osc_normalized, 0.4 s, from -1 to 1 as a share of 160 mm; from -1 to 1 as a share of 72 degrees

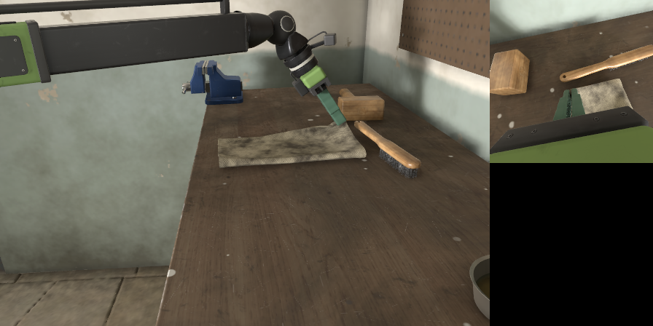R 977 392 936, 55 -1 -83, 2 -100 3, 5. Camera 737 -536 1227, 1 92 -39, 100 -3 -4

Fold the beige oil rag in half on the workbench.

[0.005, 0.012, -0.011, -0.005, 0.008, 0.006, 0.88]
